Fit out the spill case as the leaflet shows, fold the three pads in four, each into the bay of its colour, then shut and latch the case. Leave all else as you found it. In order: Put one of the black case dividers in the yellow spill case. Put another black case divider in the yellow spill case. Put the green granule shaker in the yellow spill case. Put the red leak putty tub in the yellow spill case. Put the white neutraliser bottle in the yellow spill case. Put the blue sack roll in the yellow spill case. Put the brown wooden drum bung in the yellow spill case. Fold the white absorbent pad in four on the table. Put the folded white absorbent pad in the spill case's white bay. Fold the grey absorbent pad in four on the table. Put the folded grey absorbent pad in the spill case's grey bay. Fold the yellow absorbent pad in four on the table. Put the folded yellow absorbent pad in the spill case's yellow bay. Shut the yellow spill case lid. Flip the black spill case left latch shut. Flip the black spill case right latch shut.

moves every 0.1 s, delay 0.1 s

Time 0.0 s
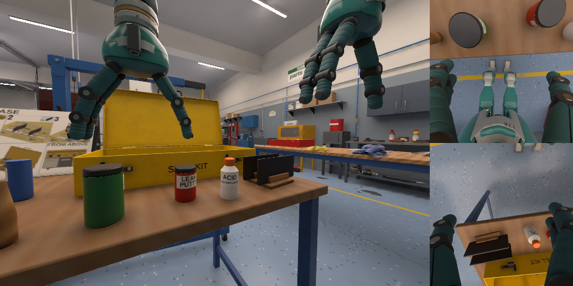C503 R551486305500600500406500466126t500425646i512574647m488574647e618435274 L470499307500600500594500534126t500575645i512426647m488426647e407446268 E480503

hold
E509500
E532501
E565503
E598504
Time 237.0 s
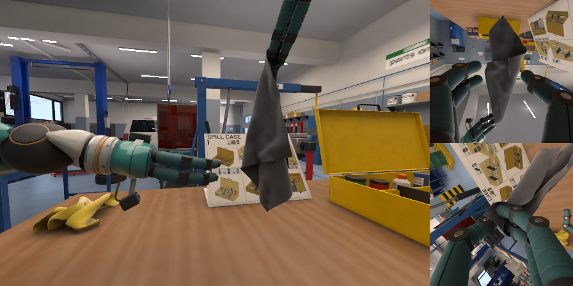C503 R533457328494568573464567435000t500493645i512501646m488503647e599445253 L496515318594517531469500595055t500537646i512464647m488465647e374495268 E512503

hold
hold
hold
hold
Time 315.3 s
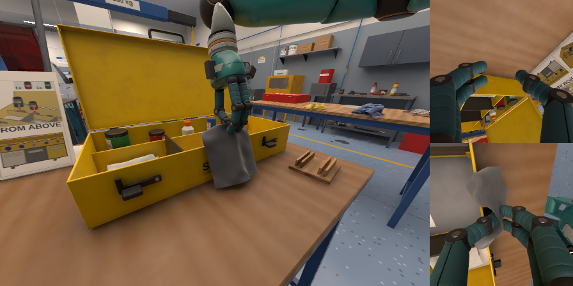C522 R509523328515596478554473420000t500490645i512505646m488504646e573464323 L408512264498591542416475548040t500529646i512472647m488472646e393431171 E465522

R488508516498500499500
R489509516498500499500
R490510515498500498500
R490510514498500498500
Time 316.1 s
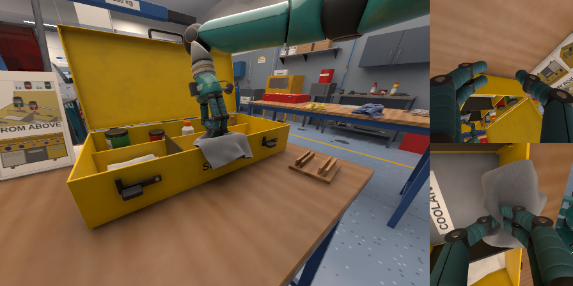C522 R500532340520594471552465422000t500491645i512505646m488504646e555472324 L408512264498591542416475548040t500529646i512472647m488472646e393431172 E465522

R497515507
R498514504
R498511503
R498508502e496500500
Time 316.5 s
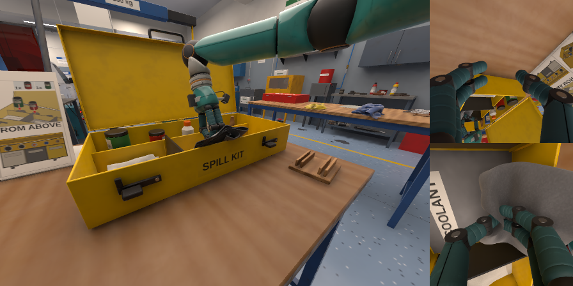C522 R499539343520594471552465422000t500491645i512505646m488504646e552476324 L408512264498591542416475548040t500529646i512472647m488472646e393431171 E465522

hold
R499501500
hold
R500500500
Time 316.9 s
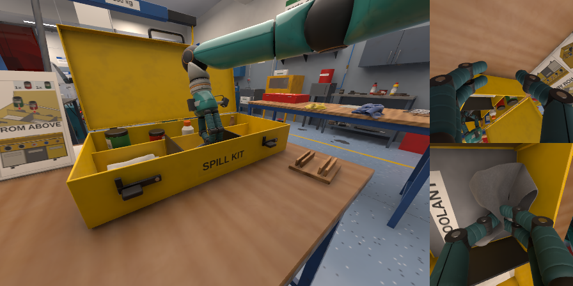C522 R498541344520594471552465422000t500491645i512505646m488504646e551476324 L408512264498591542416476548040t500529646i512472647m488472646e393431171 E465522

hold
hold
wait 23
R498501503501500501500
R496502506503500502500
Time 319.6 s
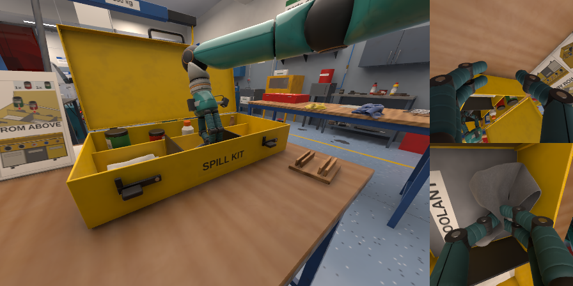C522 R498541344520594472552465422000t500491645i512505646m488504646e551476324 L408512264498591542416476548040t500529646i512472647m488472646e393431171 E465522

R495504508505499503500
R494505509505499504500
R493505510505500504500
R492504512506500504500
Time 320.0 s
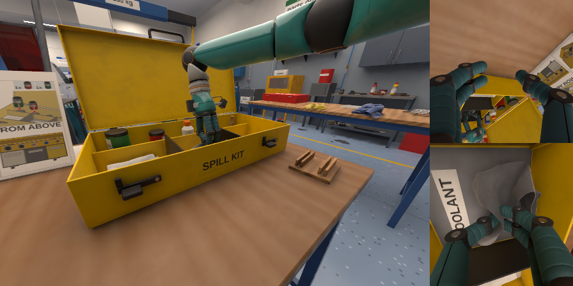C522 R496542347516596477554472421000t500491645i512505646m488504646e551476324 L408512264498591542416476548040t500529646i512472647m488472646e393431171 E465522

R492504511506500504500
R492504511506500504500
R492503510506500504500
R492502510506500504500
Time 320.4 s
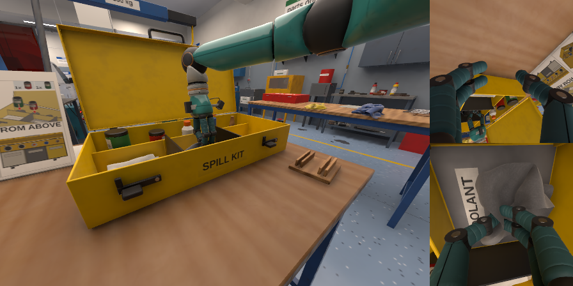C522 R492544353509599487555484418000t500490645i512505646m488504646e550477324 L408512264498591542416476548040t500529646i512472647m488472646e393431171 E465522

R493502511506500504500
R494502512505500504500
R494502511505500503500
R493502510505500503500
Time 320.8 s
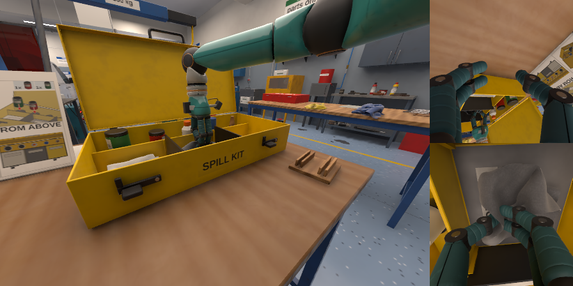C522 R489545358504600495556494417000t500490645i512505646m488504646e550477324 L408512264498591542416475548040t500529646i512472647m488472646e393431171 E465522

R495502508504500503500
R497501506
hold
R499500501
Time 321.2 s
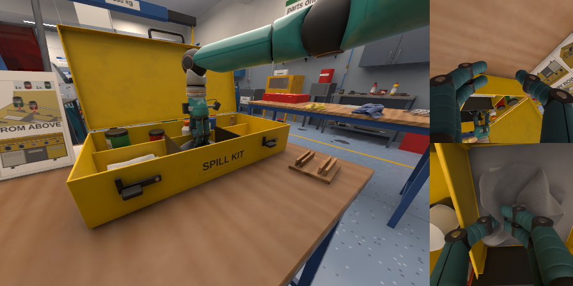C522 R486546362501600499556499417000t500490645i512505646m488504646e549478323 L408512264498591542416475548040t500529646i512472647m488472646e393431171 E465522

R500500500501500500500
hold
hold
hold
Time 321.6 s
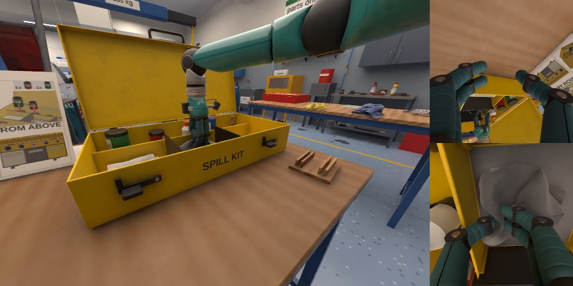C522 R486546362501600500556500417000t500490645i512505646m488504646e550478323 L408512264498591542416476548040t500529646i512472647m488472646e393431171 E465522

hold
R500501500
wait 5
R501495498
R503489496
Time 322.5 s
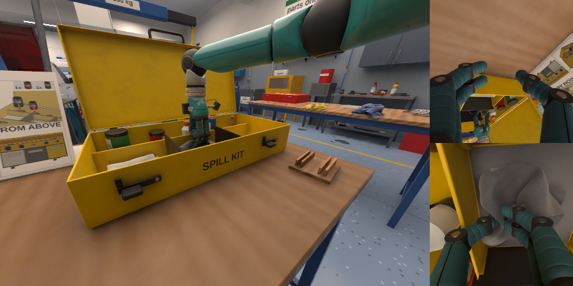C522 R486546362501600500556500417000t500490645i512505646m488504646e549478323 L408512264498591542416476548040t500529646i512472647m488472646e393431171 E465522

R504484495
R504483493
R504481492499500500500e508486501
R504480492
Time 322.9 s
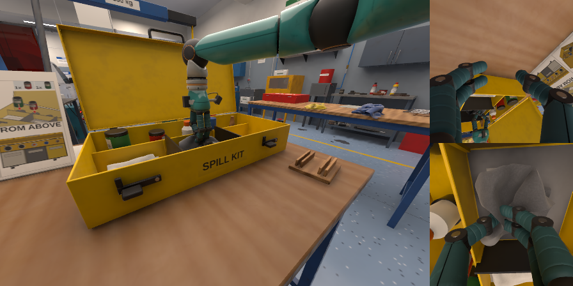C522 R488540359501600500556500417000t500490645i512505646m488504646e553475324 L408512264498591542416475548040t500529646i512472647m488472646e393431171 E465522

R506480492
R507483490
R507484490
R506487491
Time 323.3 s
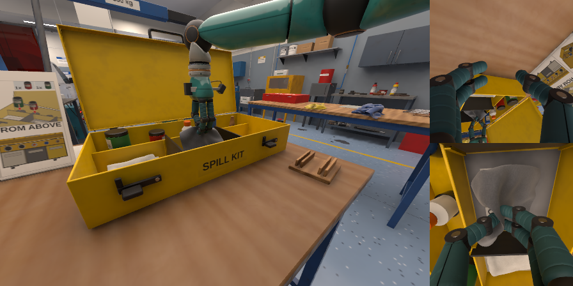C522 R490532355501600500556500417000t500490645i512505646m488504646e558469324 L408512264498591542416476548040t500529646i512472647m488472646e393431171 E465522

R504491493
R502494495
R501496497
hold
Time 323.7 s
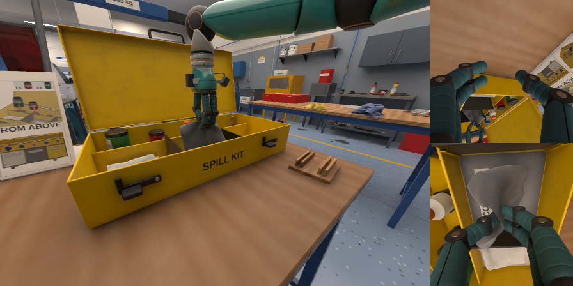C522 R492527352501600500556499417000t500490645i512505646m488504646e561467324 L408512264498591542416476548040t500529646i512472647m488472646e393431171 E465522

R500500500
hold
hold
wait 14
R498503503
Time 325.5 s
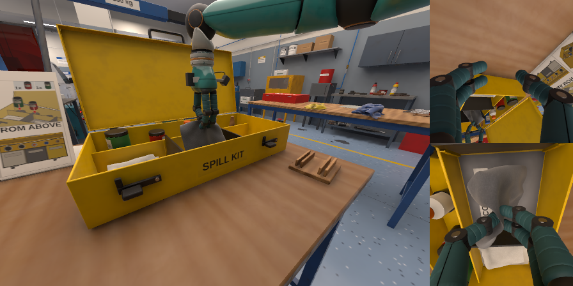C522 R492527352501600500556499417000t500490645i512505646m488504646e561467324 L408512264498591542416476548040t500529646i512472647m488472646e393431171 E465522

R496505507
R495508510
R494509511
R494510511
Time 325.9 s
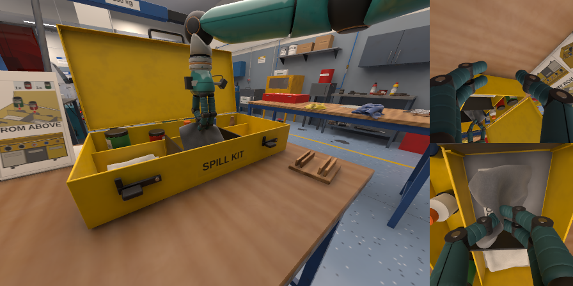C522 R491530355501600499556499417000t500490645i512505646m488504646e559468324 L408512264498591542416476548040t500529646i512472647m488472646e393431171 E465522

R494511510
R495512508
R496513507
R496514506
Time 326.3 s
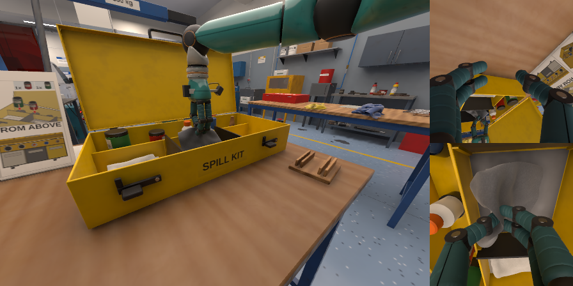C522 R488535359501600499556499417000t500490645i512505646m488504646e554471324 L408512264498591542416475548040t500529646i512472647m488472646e393431172 E465522

R497514504
R499514503
R499514503
R498513503
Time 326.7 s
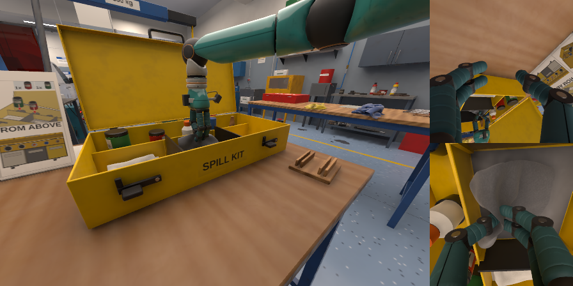C522 R487541361501600499556499417000t500490645i512505646m488504646e551475324 L408512264498591542416475548040t500529646i512472647m488472646e393431171 E465522

R498511503501500500500
R499509502
R500507501
hold
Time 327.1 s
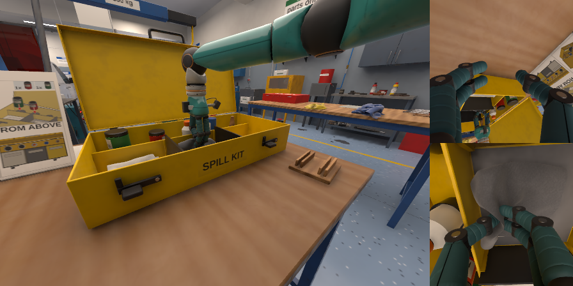C522 R487546362501600500556500417000t500490645i512505646m488504646e549477323 L408512264498591542416476548040t500529646i512472647m488472646e393431171 E465522

hold
R499500500
hold
Ri500488494m500488494
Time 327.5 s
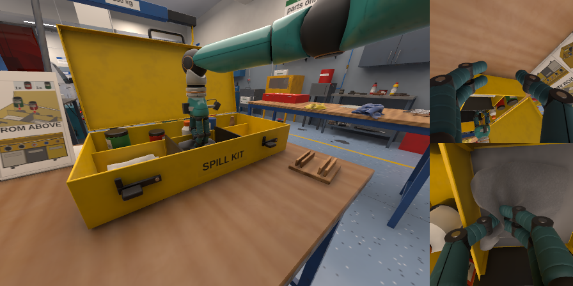C522 R487546362501600500556500417000t500490645i512505646m488504646e549478323 L408512264498591542416475548040t500529646i512472647m488472646e393431171 E465522

R500499500t500509495i500495497m500495496
R501498500t500496499i500507500m500508499
R501497500t500488500i500516500m500517500
R500496499t500486501i500517501m500517501
R499495500i500512501
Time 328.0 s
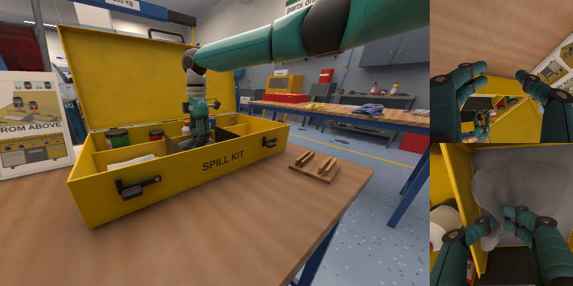C522 R487545362501600500556500417007t500487644i512511646m488511645e549478323 L408512264498591542416476548040t500529646i512472647m488472646e393431171 E465522

R499494502t500493501
R499491503t500495501i500501500m500501500e498492500
R499487503t500495501
R501483501t500498501
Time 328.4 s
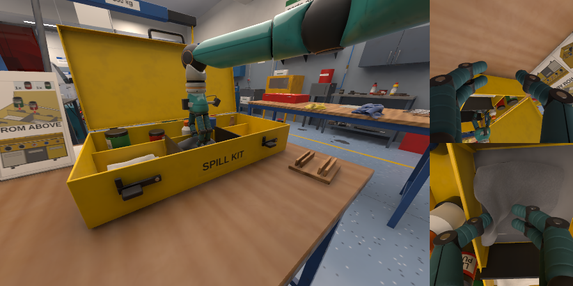C522 R486543362501600500556500417027t500478645i512522647m488522647e549476324 L408512264498591542416475548040t500529646i512472647m488472646e393431172 E465522

R502480498501500501500t500501500
R503477495t500502500
R505476493502500502500
R507477490503500502500
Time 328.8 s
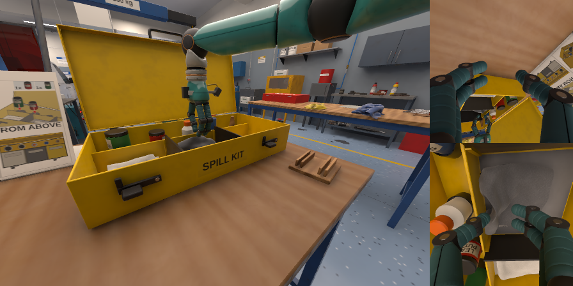C522 R487534362500600502556502417029t500476646i512522647m488522646e552471324 L408512264498591542416475548040t500529646i512472647m488472646e393431171 E465522

R508478488503500502500t500501500
R508482487504500503500
R509486487504500503500
R508491489503500502500
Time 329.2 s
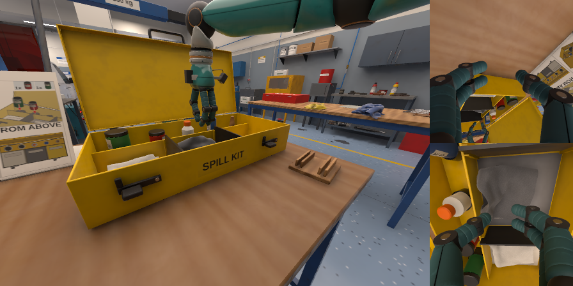C522 R490525358496600506556507417028t500477646i512522647m488522646e562466324 L408512264498591542416476548040t500529646i512472647m488472646e393431171 E465522

R505494492502500502500
R502497495501500501500
hold
hold
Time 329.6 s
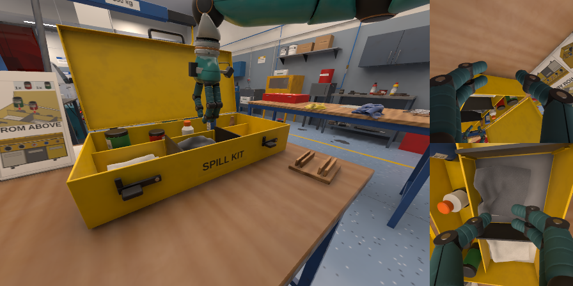C522 R493521353493599511555513418028t500477646i512522647m488522646e568464324 L408512264498591542416476548040t500529646i512472647m488472646e393431171 E465522

R495508502501500501500t500505500i500496500m500496500e496500500
R488515504502500502500i500495500m500495500e492504501
R482520507504500502500t500505500i500495500
R477526509505500503500t500505500i500495500m500495500
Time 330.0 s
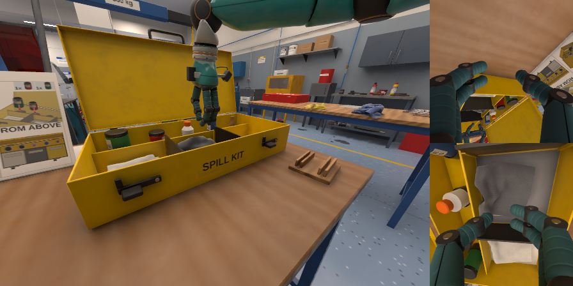C522 R491524354492599512555515418024t500479646i512520647m488520646e566465324 L408512264498591542416475548040t500529646i512472647m488472646e393431171 E465522

R476527509505500504500t500505500i500495500m500495500
R479528508505499503500t500505500i500495500m500495500
R485525506504499502500t500505500i500495500m500495500
R490521504502500502500t500505500i500495500m500495500
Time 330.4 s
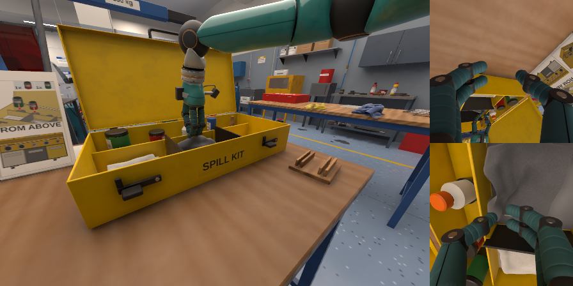C522 R480536358487597520555523420010t500486646i512514647m488514647e559472324 L408512264498591542416475548040t500529646i512472647m488472646e393431171 E465522

R495517501t500505500i500495500m500495500
R499515500t500505500i500495500m500495500
R499514499t500505500i500495500m500495500
R499515499t500505500i500495500m500495500
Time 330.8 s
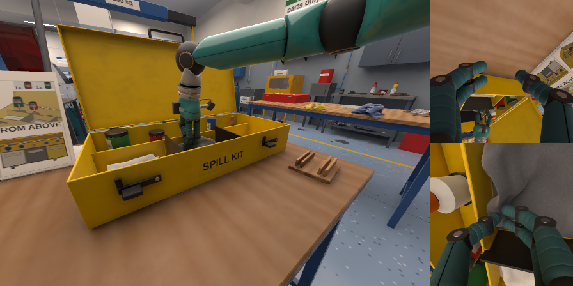C522 R477544359486597521554526420000t500492646i512509647m488509647e556476324 L408512264498591542416475548040t500529646i512472647m488472646e393431171 E465522

R501514499t500505500i500494500m500495500
R502512498m500494500
R505507495t500507497i500495498m500495498
R507502494t500512494i500491496m500490496
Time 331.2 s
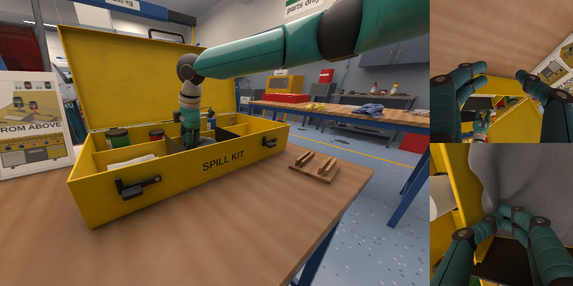C522 R477550359485597521554526420000t500496647i512504648m488505648e556479324 L408512264498591542416475548040t500529646i512472647m488472646e393431171 E465522

R509494498t500516491i500489494m500488494
R509486503
R509482508t500514493
R511485511e508488501
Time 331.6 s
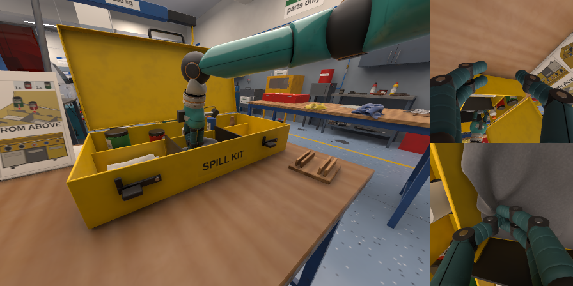C522 R481548358485597521554526420000t500498645i512501646m488503647e560478324 L408512264498591542416476548040t500529646i512472647m488472646e393431171 E465522

R515492515
R518498518
R518502517
R515505513t500498500i500503500m500501499
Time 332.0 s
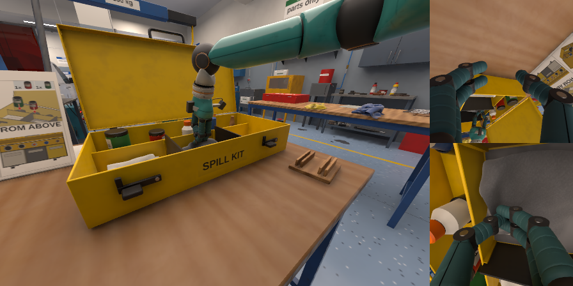C522 R487544364486597521554526420000t500499645i512501646m488503647e564475324 L408512264498591542416476548040t500529646i512472647m488472646e393431171 E465522

R509509507t500511493i500490495m500489494
R504513503t500514493
R502515500m500488495
R503511498
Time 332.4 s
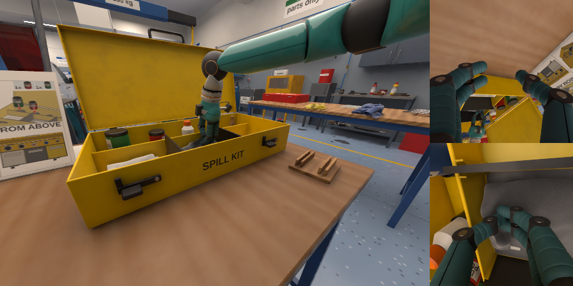C522 R492547368485597521554526420000t500498645i512502646m488503646e567476324 L408512264498591542416475548040t500529646i512472647m488472646e393431171 E465522

R504500496
R505488495
R504478496
R504474496
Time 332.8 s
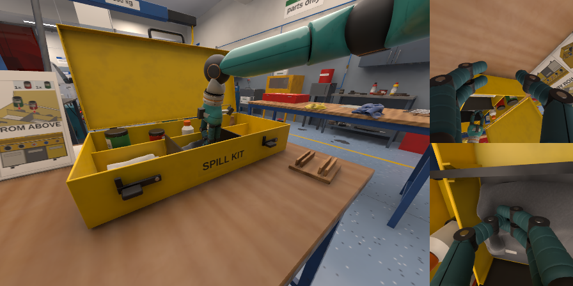C522 R493548366485597521554526420000t500499645i512502646m488503647e569476324 L408512264498591542416475548040t500529646i512472647m488472646e393431171 E465522

R506469492498500499500
R508465487497500498500
R507464482496500497500t500496500i500502500m500501499
R505464479495500496500e504479498
